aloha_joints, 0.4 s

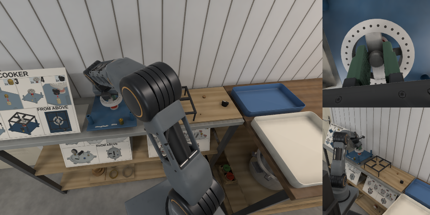R joints -15 27 90 -17 46 45, 602 105 918, 37 -12 -92, -33 -94 -1, 22. Torso joints 380. Base. Head -27 47. Camera 11 130 1408, 61 -31 -73, -45 -89 0
[-0.263, 0.464, 1.565, -0.302, 0.799, 0.777, 0.23, 0.380, 0.000, 0.000, 0.000, -0.471, 0.819]

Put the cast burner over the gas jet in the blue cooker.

[-0.263, 0.466, 1.564, -0.301, 0.799, 0.777, 0.36, 0.380, 0.000, 0.000, 0.000, -0.471, 0.819]
